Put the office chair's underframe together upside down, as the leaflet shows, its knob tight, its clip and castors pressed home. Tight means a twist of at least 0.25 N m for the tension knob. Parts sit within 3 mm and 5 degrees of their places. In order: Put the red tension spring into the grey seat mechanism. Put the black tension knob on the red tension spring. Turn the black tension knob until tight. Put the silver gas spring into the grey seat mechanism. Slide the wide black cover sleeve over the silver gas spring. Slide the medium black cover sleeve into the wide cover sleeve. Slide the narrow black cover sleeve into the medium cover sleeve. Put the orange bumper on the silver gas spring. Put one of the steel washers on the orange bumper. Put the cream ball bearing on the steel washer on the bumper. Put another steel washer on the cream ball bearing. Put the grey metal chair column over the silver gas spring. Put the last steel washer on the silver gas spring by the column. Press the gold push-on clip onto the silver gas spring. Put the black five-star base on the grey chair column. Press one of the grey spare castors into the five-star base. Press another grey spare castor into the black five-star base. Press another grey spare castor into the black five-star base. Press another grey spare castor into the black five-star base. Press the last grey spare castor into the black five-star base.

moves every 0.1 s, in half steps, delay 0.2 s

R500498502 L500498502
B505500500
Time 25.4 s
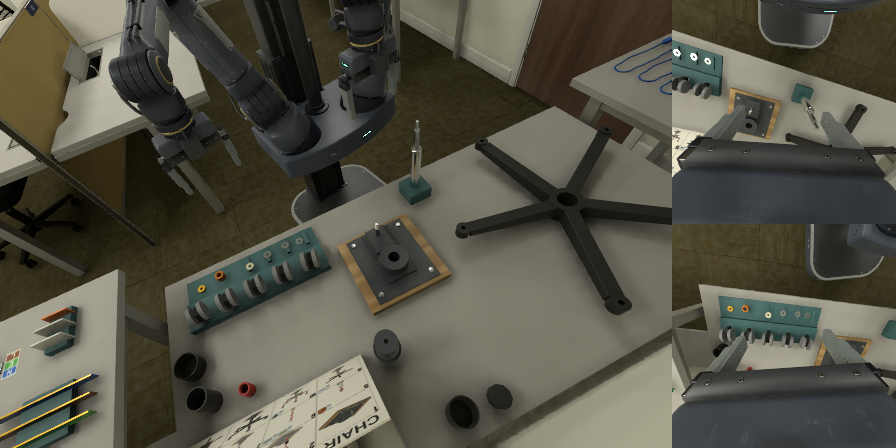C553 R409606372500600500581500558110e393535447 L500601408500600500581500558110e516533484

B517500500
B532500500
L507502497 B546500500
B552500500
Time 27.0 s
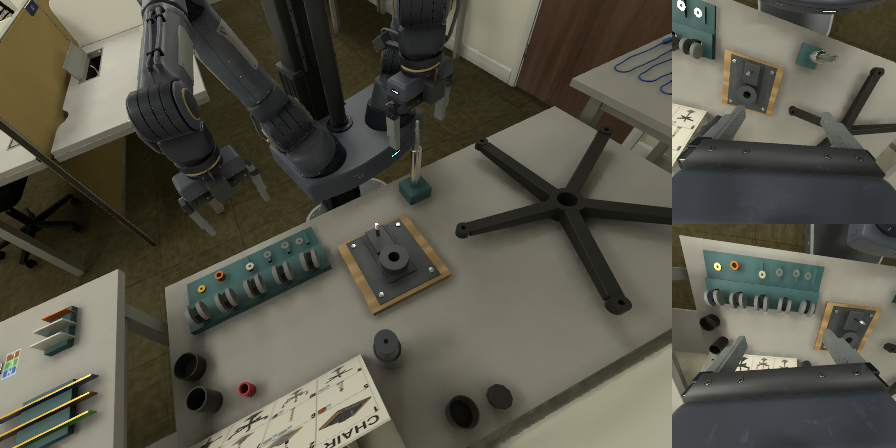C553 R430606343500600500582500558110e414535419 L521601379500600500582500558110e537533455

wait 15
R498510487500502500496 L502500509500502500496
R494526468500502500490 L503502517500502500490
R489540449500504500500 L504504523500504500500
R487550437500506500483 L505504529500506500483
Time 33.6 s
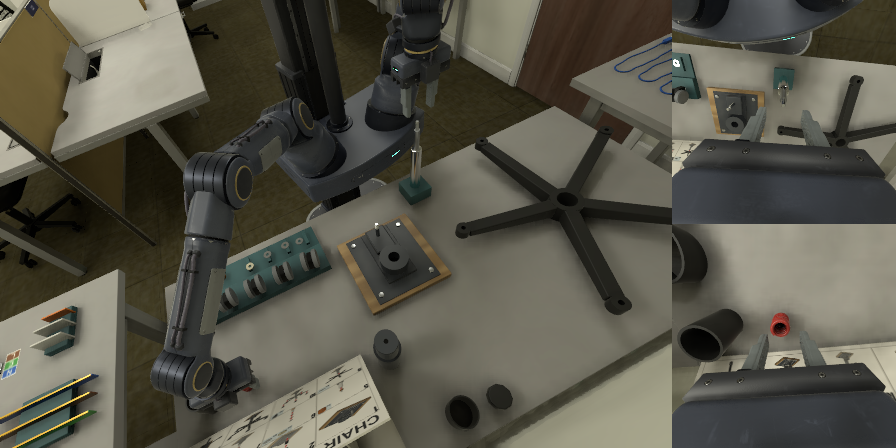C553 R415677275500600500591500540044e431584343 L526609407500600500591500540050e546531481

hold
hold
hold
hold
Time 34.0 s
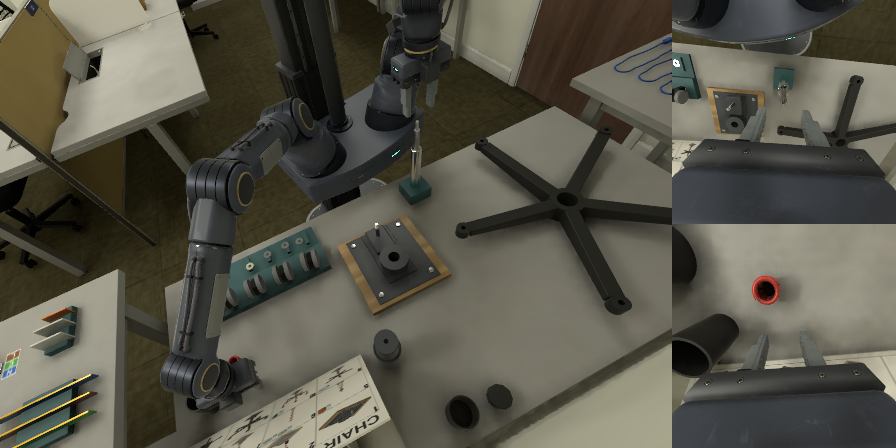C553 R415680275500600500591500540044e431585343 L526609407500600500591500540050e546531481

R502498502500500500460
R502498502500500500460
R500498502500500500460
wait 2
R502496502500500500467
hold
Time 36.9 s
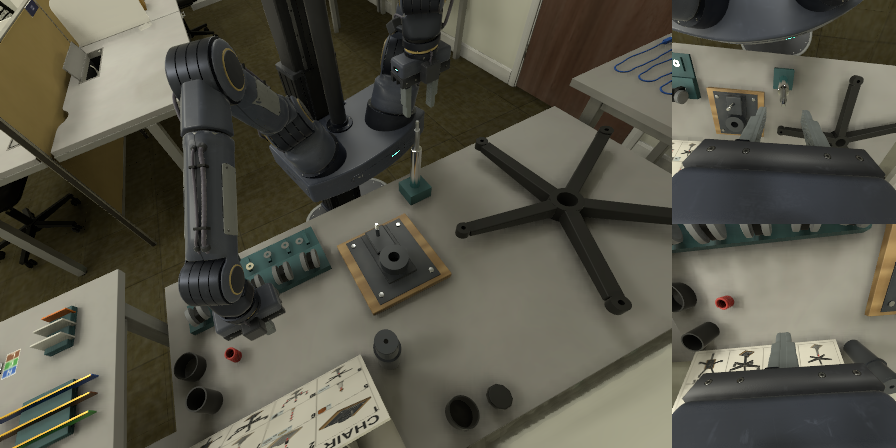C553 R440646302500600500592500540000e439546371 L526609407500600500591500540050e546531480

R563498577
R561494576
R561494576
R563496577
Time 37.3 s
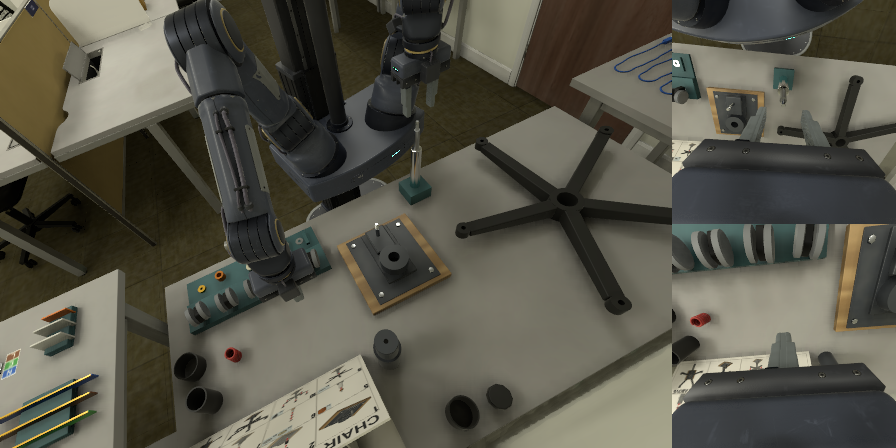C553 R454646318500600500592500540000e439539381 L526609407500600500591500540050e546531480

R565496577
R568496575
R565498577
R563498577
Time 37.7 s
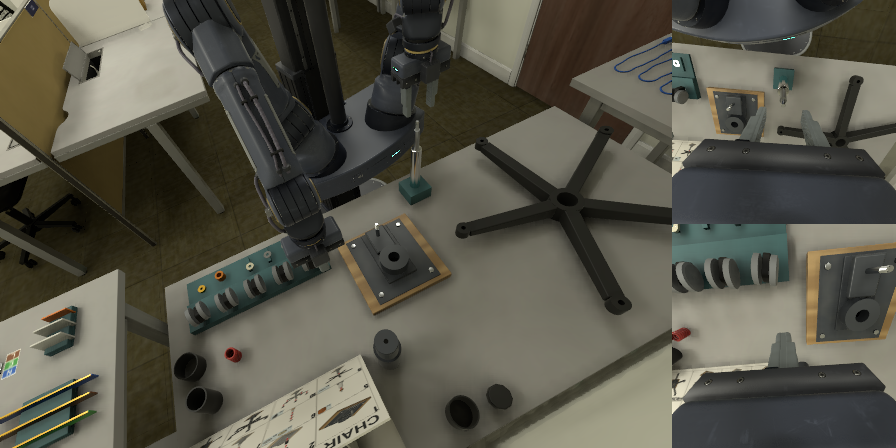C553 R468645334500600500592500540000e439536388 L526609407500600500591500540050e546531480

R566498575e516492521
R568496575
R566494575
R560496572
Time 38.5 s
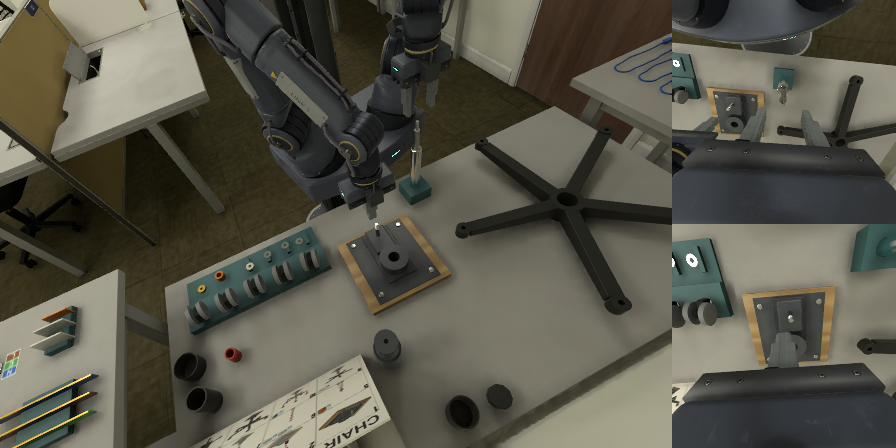C553 R494647363500600500592500540000e448534394 L526609407500600500591500540050e546531480

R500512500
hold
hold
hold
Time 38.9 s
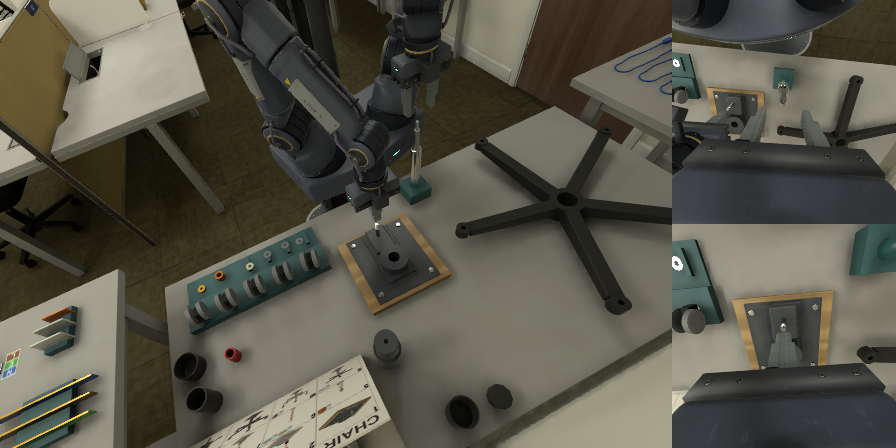C553 R495651364500600500592500540000e451535392 L526609407500600500591500540050e546531480

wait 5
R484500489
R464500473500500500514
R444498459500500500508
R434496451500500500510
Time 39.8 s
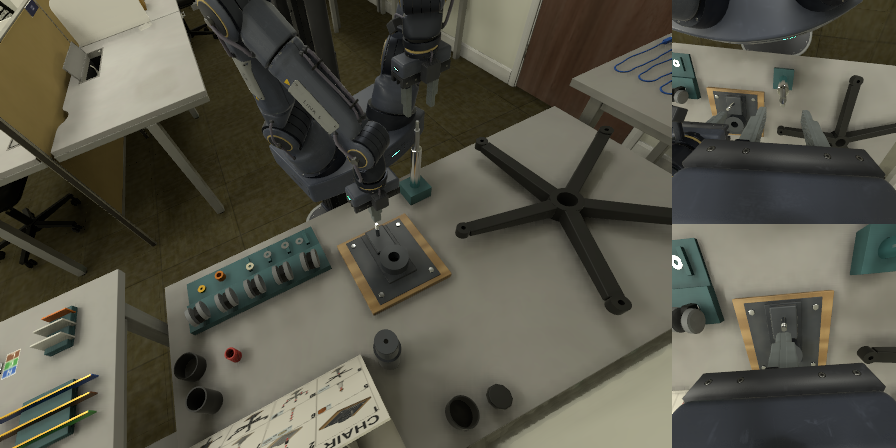C553 R493652363500600500591500540000e448535392 L526609407500600500591500540050e546531480

R428494446
R425494444500500500509
R425496446
R422498447500500502511
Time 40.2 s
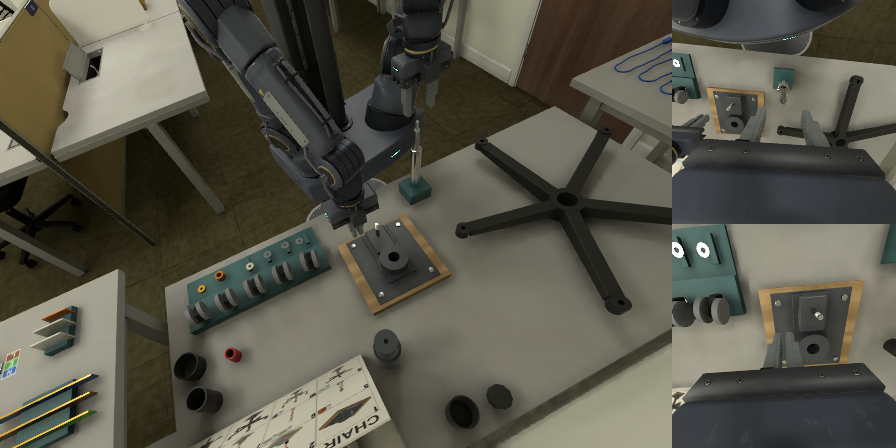C553 R479651352500600500591499540006e441535390 L526609407500600500591500540050e546531481

R425496446
R427494446498500500504
R423496443
R425496446500500502504
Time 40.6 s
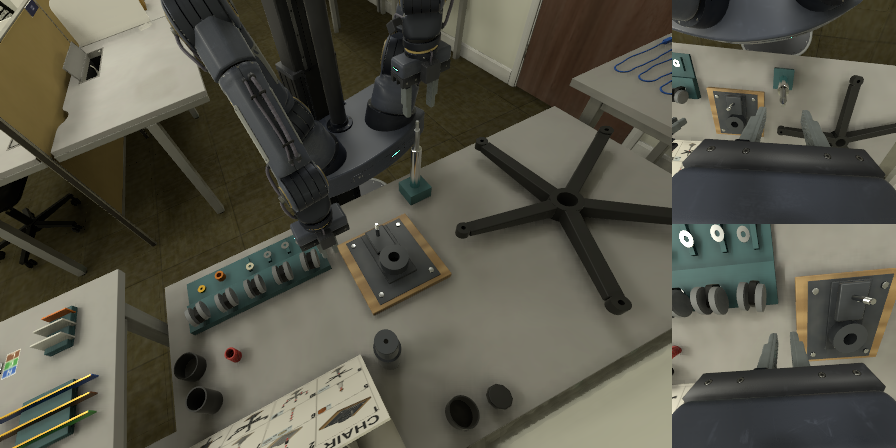C553 R462650340500600501591500541021e436536388 L526609407500600500591500540050e546531480

R427496446500500502500
R427496446500500500504
R425496442
R427498442498500502504
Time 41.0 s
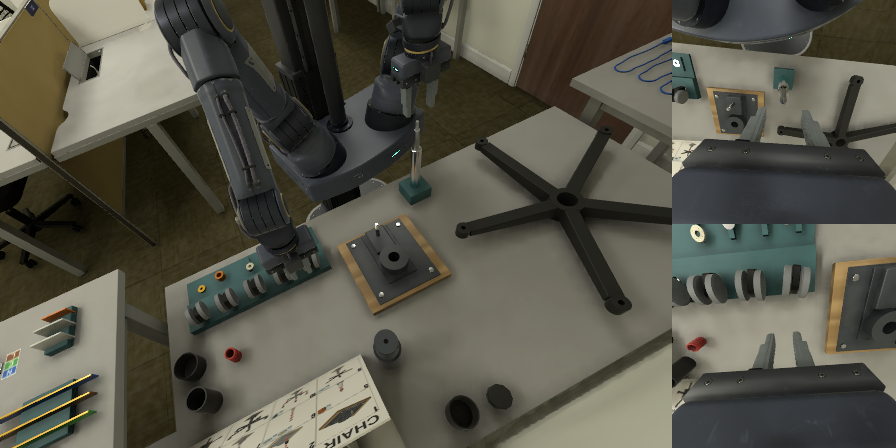C553 R446650327500600500591500541029e434539384 L526609407500600500591500540050e546531480

R425496442
R425496444500500500504
R425494444
R425494444500500500504
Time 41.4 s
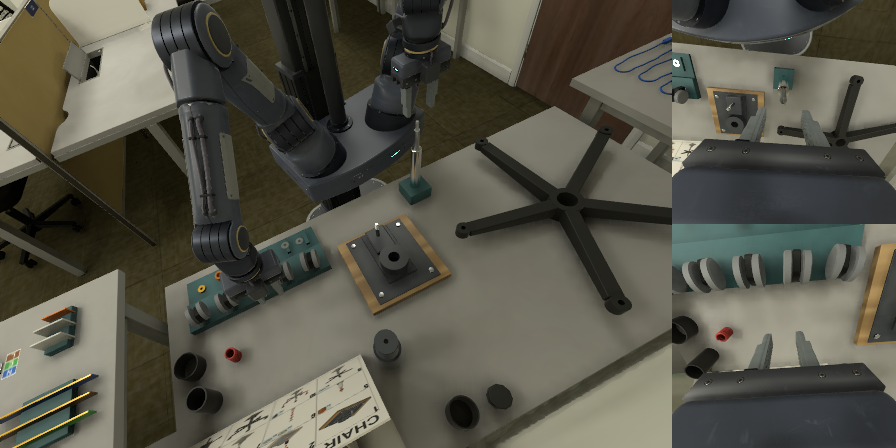C553 R429649314500600500591500541037e433544376 L526609407500600500591500540050e546531481

R425494444
R425496446498500502503
R434512451
R446532460
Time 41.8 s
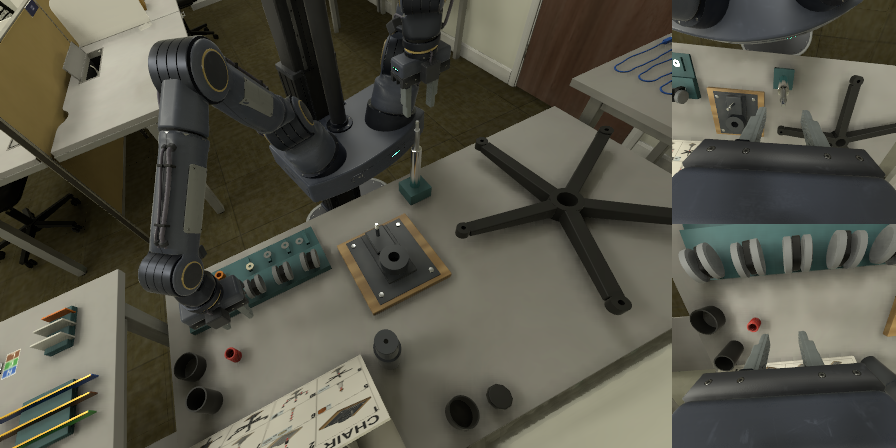C553 R415649303501600501591499541041e430549368 L526609407500600500591500540050e546531481

R466548475
R484558489
R494562497
R500560502
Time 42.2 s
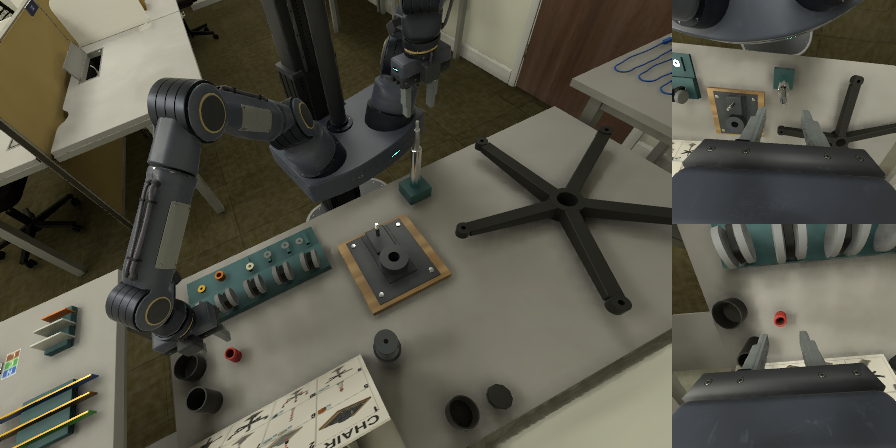C553 R403657294500600501591500541044e426561358 L526609407500600500591500540050e546531481

R502546502
R502530502
R500512502
hold
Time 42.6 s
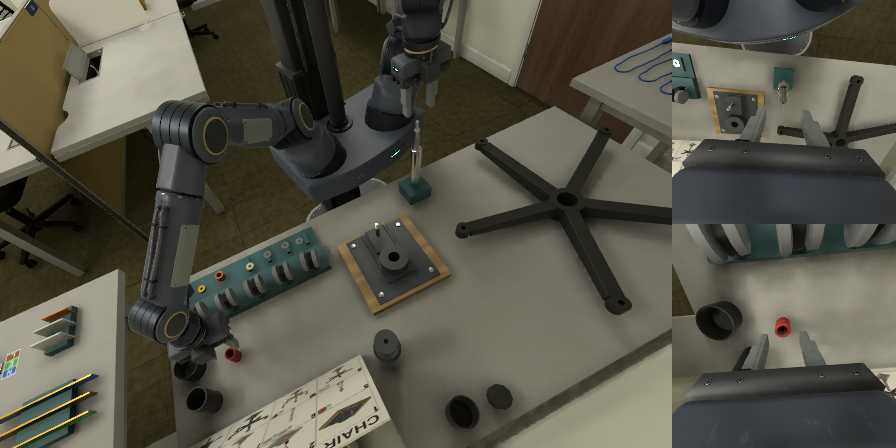C553 R402668294500600500591500541044e426565355 L526609407500600500591500540050e546531481

hold
hold
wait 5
R502512502500502500503
R502526502500502500495
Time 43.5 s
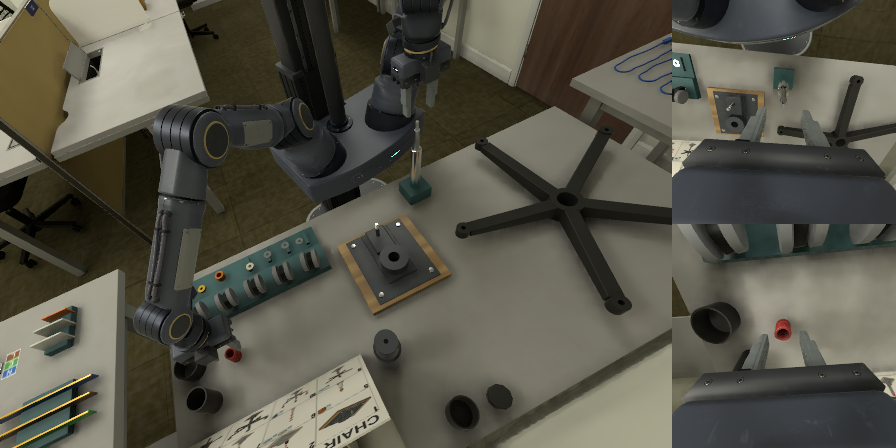C553 R402670294500600500591500541044e426566354 L526609407500600500591500540050e546531481

R500540502
R500546502500500500491
R498538502
R500524502
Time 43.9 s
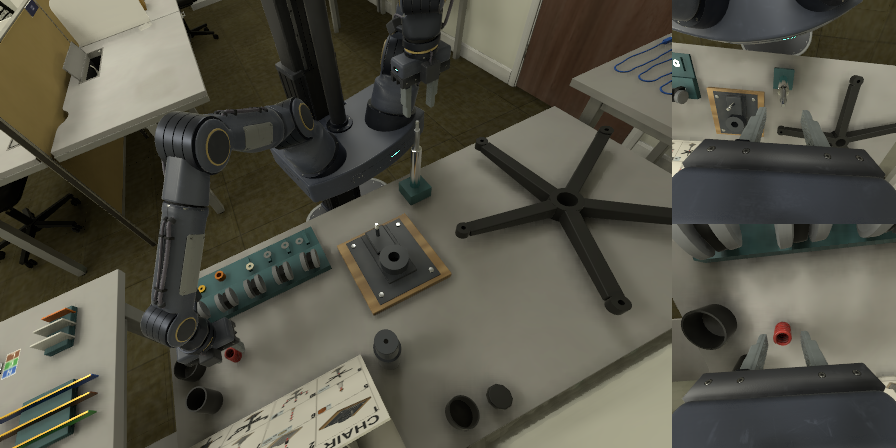C553 R402677294500600500592500540041e425570351 L526609407500600500591500540050e546531481

R500510502
hold
hold
hold
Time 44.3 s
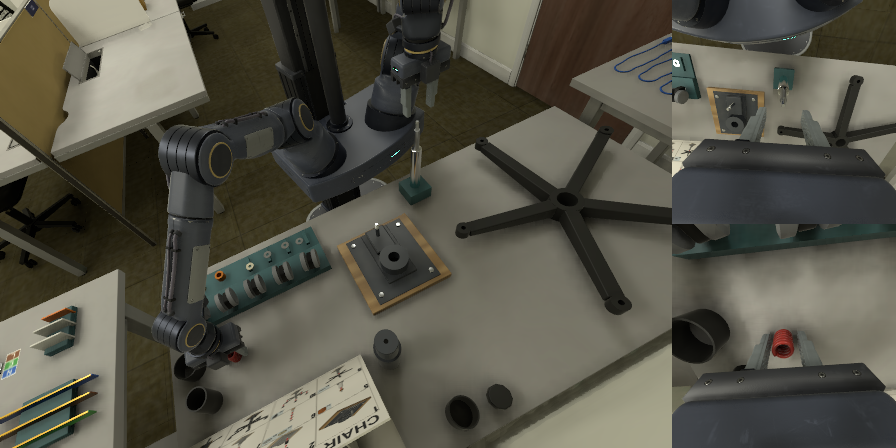C553 R402682294500600500592500540038e425573350 L526609407500600500591500540050e546531481

R502498502500500500497
R502498502500500500496
R500498502500500500508
hold
R500498502500500500497
hold
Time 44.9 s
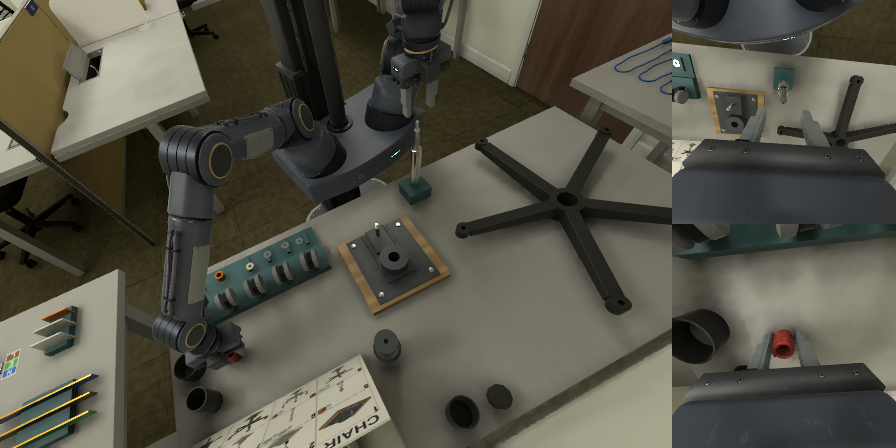C553 R402682294500600501592500540034e425573350 L526609407500600500591500540050e546531481

hold
hold
R500496502498500500497
hold
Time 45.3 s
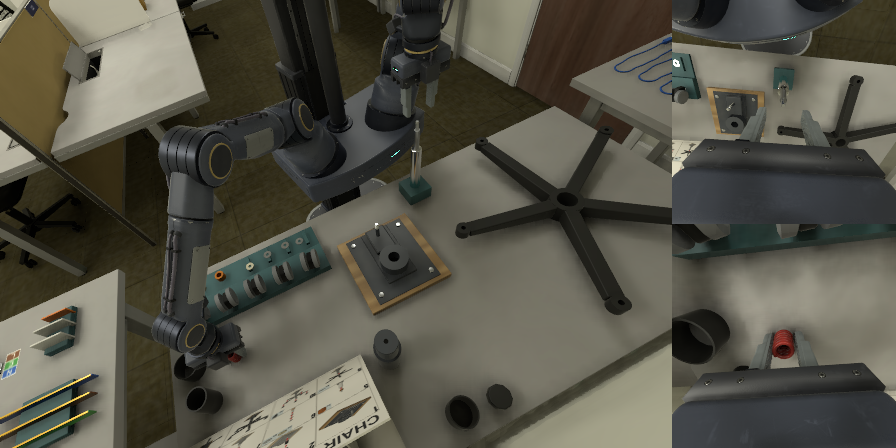C553 R402682294500600501592500540031e425573350 L526609407500600500591500540050e546531481

R502498502500500500497
R502498502
hold
R500498502500500500496
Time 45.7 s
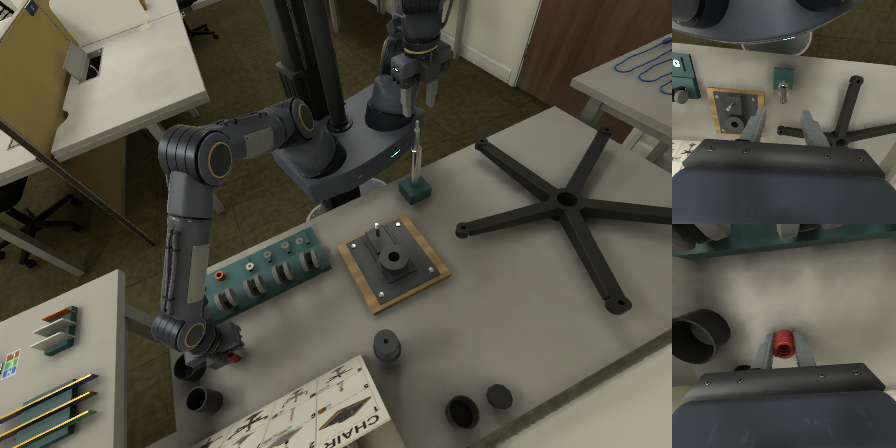C553 R402681294500600500592500540028e425573350 L526609407500600500591500540050e546531481

R500498502500500500508
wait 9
R502478502
R501456504
R502430502e511462520
R502414502
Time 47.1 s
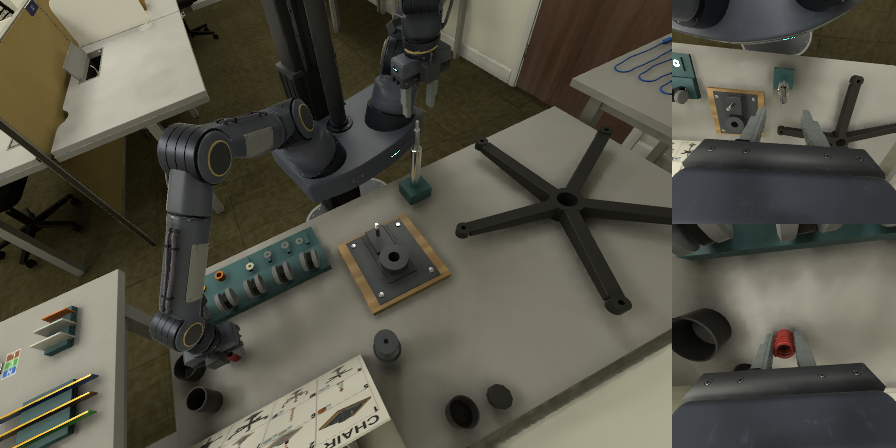C553 R402677294500600500592500540028e425570352 L526609407500600500591500540050e546531481

R502406502
R507408507
R523418520
R541430534
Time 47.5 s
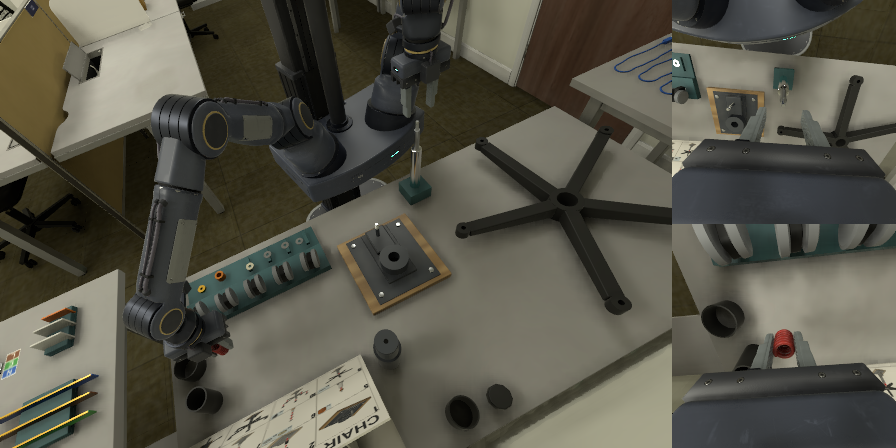C553 R402661294500600500592500540028e427563356 L526609407500600500591500540050e546531481

R557454545
R566474551
R569488555
R569496557
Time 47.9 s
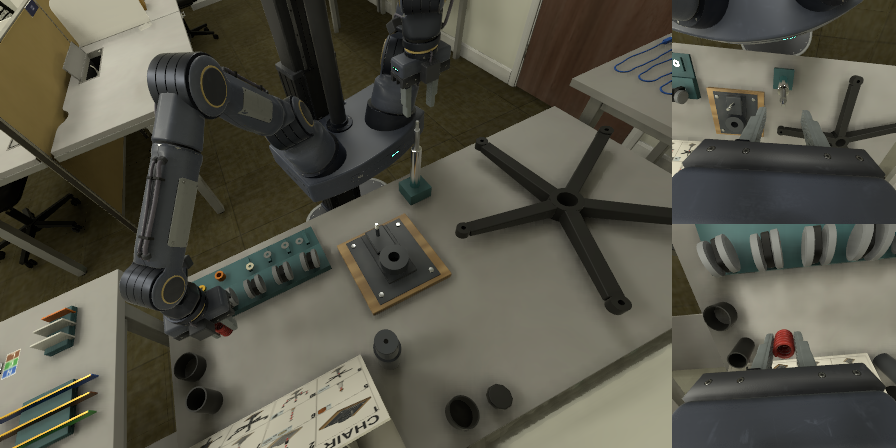C553 R414648303500600500592500540028e431549368 L526609407500600500591500541050e546531480

R569500557
R569500557
R569498557
R572498560
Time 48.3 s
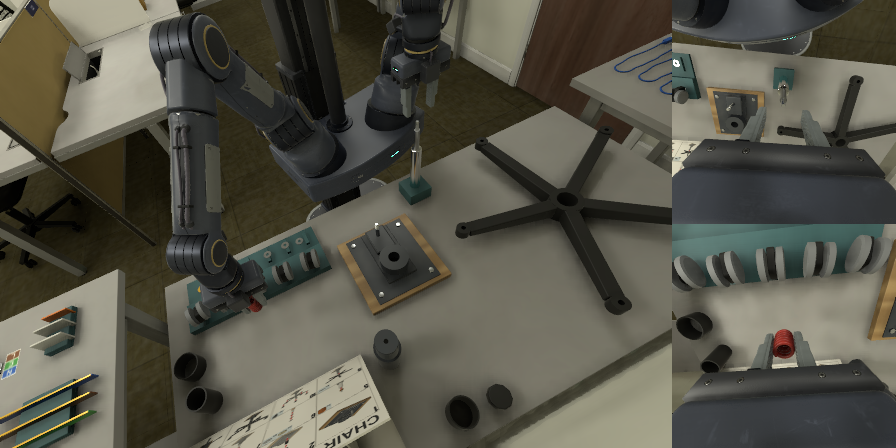C553 R429648315500600500592500540028e433542377 L526609407500600500591500540050e546531480

R573496558
R573492554
R572492554
R571496556
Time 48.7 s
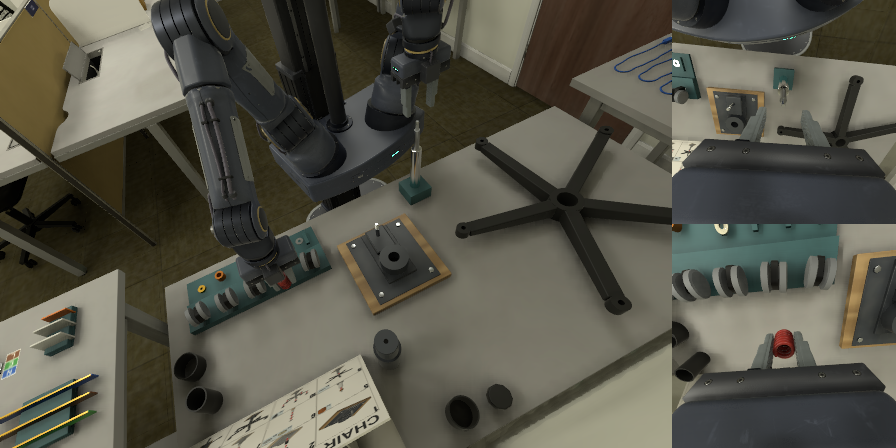C553 R445648327500600500592500540028e434538385 L526609407500600500591500540050e546531480

R571498558
R571498558
R572498560
R572498560
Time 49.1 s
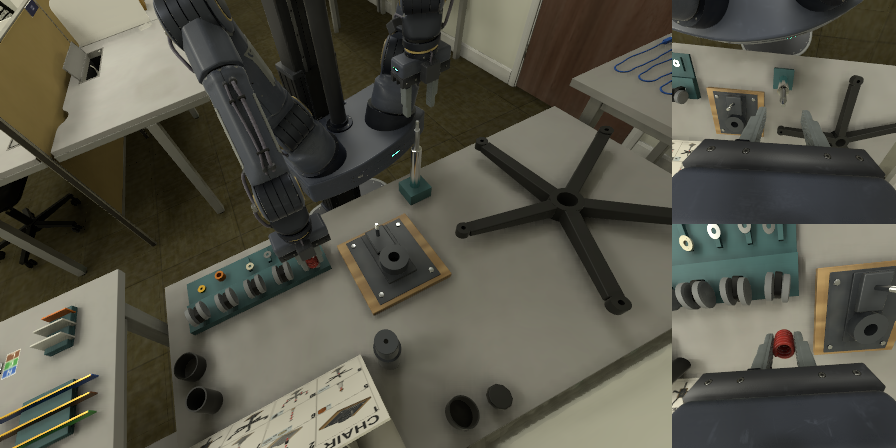C553 R461647338500600500592500540028e435536390 L526609407500600500591500540050e546531480

R573498558
R571496558
R567496555
R567496555
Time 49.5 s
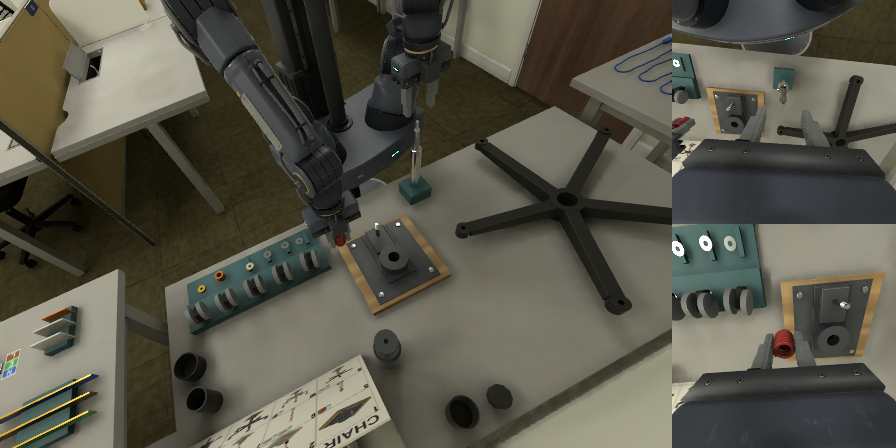C553 R476647351500600500592500540028e438534392 L526609407500600500591500540050e546531480

R567498555
R565502555
R550518540
R532532524e548506494
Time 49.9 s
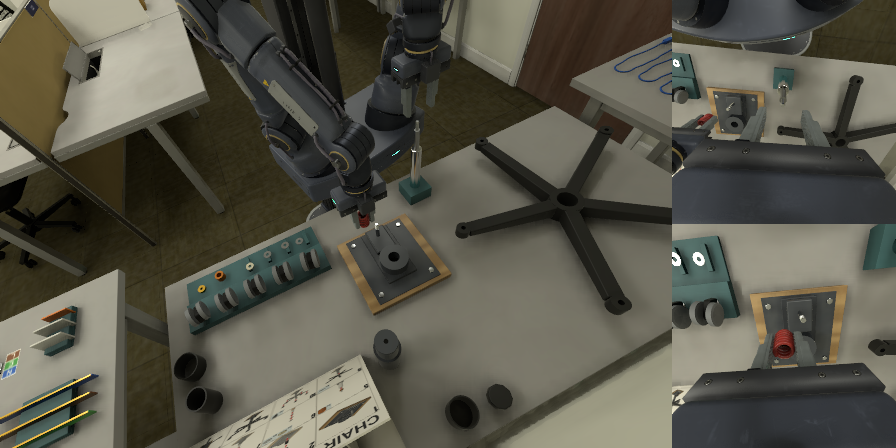C553 R491647362499600500592500540028e444534393 L526609407500600500591500540050e546531480

R514532513
R503522505
R498510502
hold
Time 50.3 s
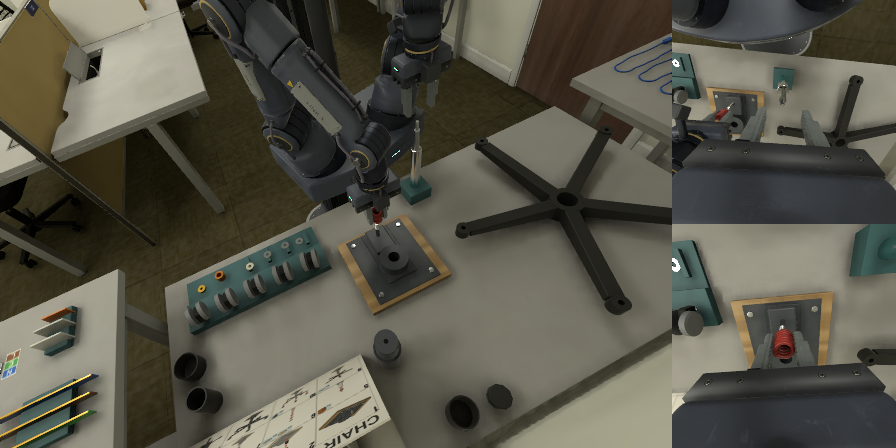C553 R496654365500600500592500540028e452535391 L526609407500600500591500541050e546531480

hold
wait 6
R500508502
R498518502
R496530501
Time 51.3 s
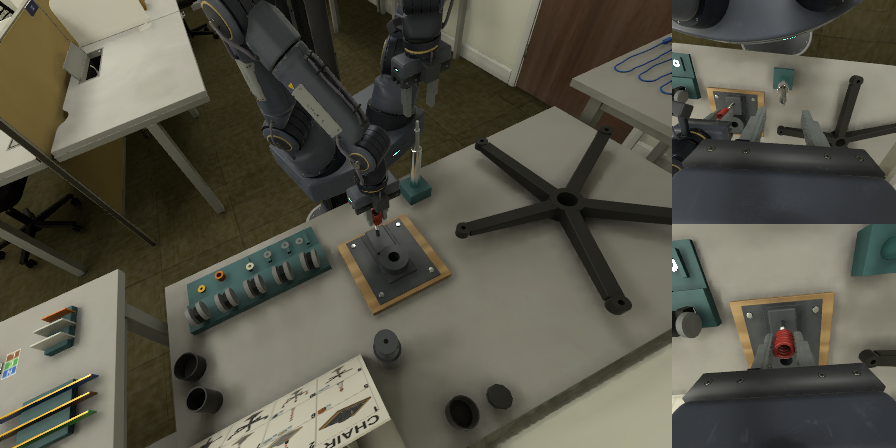C553 R495654365500600500592500540028e453535390 L526609407500600500591500540050e546531480

R496536501
R496536499
R498536500
R498536502
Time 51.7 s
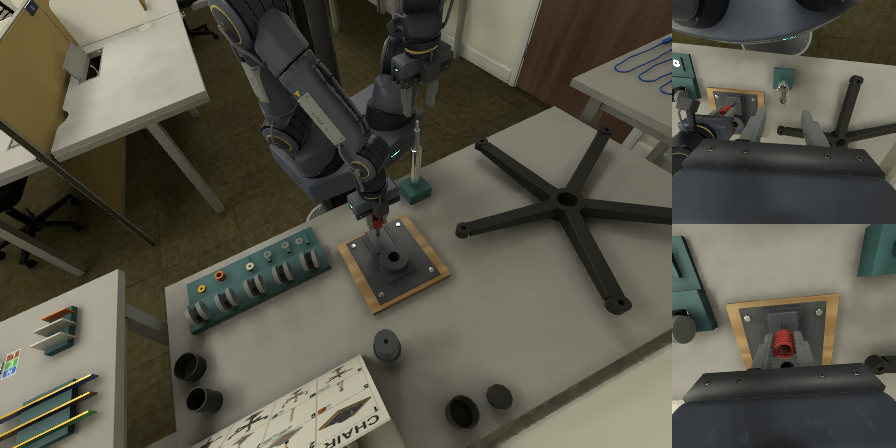C553 R495661365500600501592500540028e458538387 L526609407500600500591500540050e546531480

R498534502
R500526502
R500516502
hold
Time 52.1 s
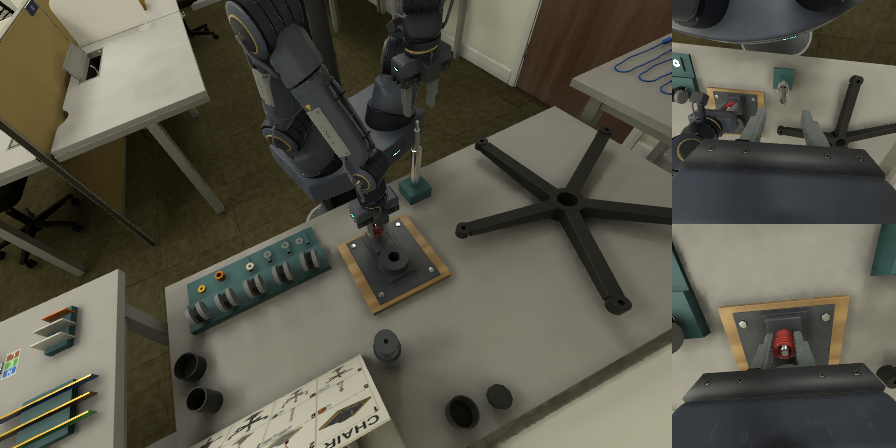C553 R495669365500600501592500540028e464541383 L526609407500600500591500540050e546531481

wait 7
R500502502
hold
hold
R502502500500500500516
hold
hold
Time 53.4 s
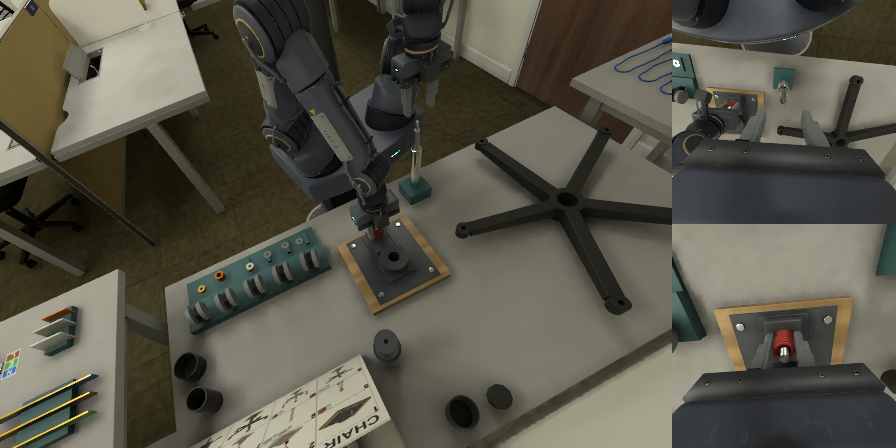C553 R495670365500600500592500540028e465541383 L526609407500600500591500540050e546531480

hold
hold
hold
hold
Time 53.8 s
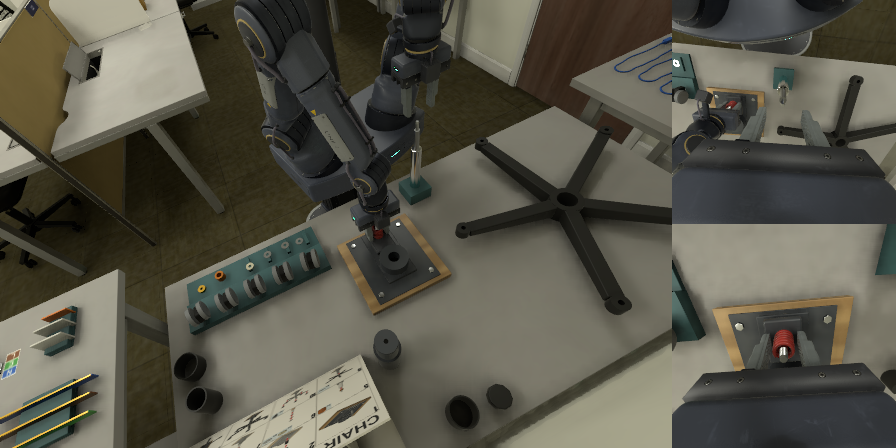C553 R495671365500600500592500540044e466542383 L526609407500600500591500540050e546531480

hold
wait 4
R498480502500500500505
R498456500
R500434498498500500500
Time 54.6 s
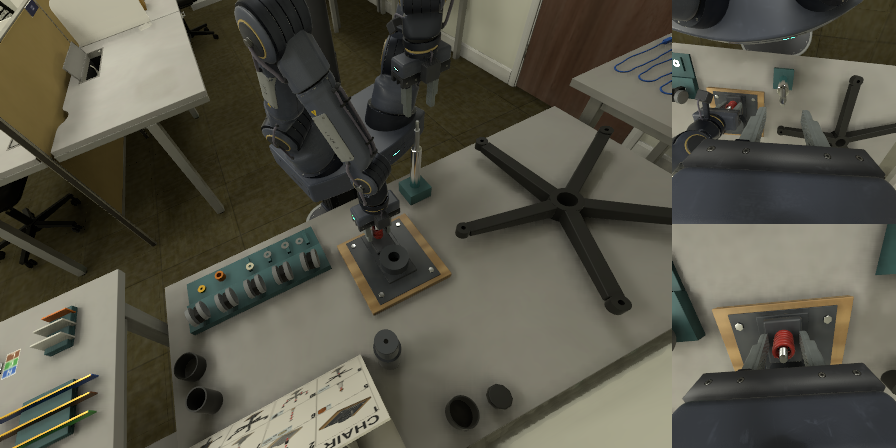C553 R495669365500600501592500540044e464541383 L526609407500600500591500540050e546531481

R504424489496498497503
R517436464494498497500
R530452438491498496500
R537476421487496494500
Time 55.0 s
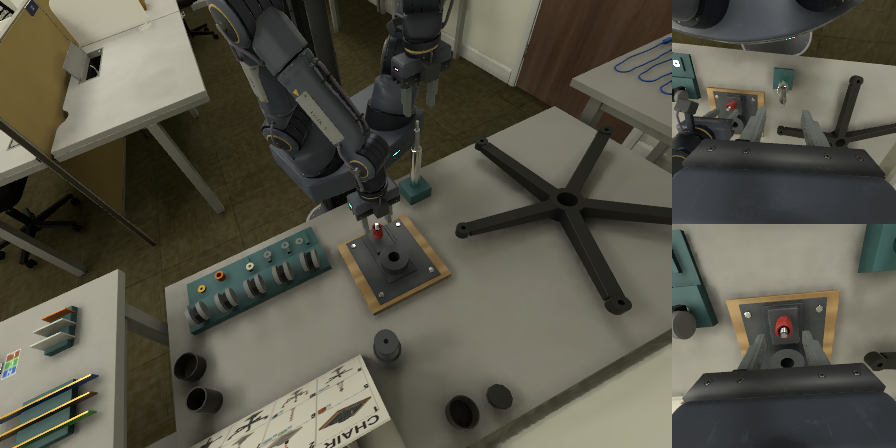C553 R497655361502600498591499541052e453536390 L526609407500600500591500540050e546531481

R540490416485496493503
R542494412485496493500
R540494414485496493500
R541496410485496491500
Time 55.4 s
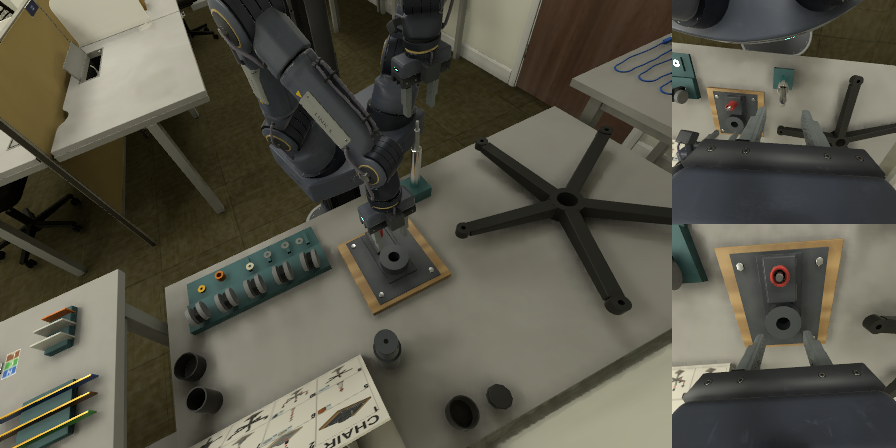C553 R505651343506599488590500543055e458538385 L526609407500600500591500541050e546531480

R542498412485496491504
R542498416485496493500
R541498418483496493500
R544506415483496491500
